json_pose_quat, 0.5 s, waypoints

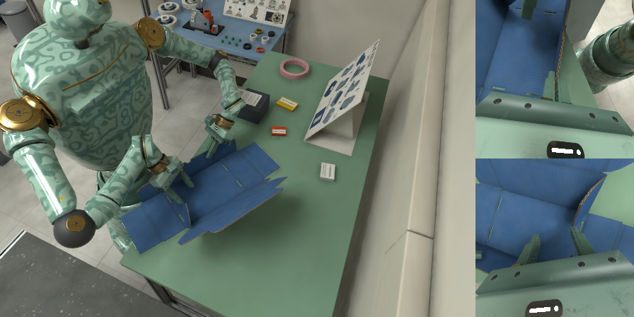R 420 -67 845, 54 6 -84, 10 -100 -1, 60. L 395 113 838, -14 -64 -75, -90 40 -17, 3. Base. Camera 859 -461 1726, -32 54 -78, 87 50 -1
{"right": {"position": [0.420, -0.067, 0.845], "rotation": [0.019, -0.958, -0.045, -0.282], "gripper": 0.060}, "left": {"position": [0.395, 0.113, 0.838], "rotation": [0.241, 0.485, -0.802, 0.254], "gripper": 0.003}, "base": [0.000, 0.000, 0.000]}

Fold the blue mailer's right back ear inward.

{"right": {"position": [0.405, -0.086, 0.875], "rotation": [0.044, -0.973, 0.038, -0.224]}, "left": {"position": [0.406, 0.105, 0.839], "rotation": [0.238, 0.510, -0.787, 0.253], "gripper": 0.000}}
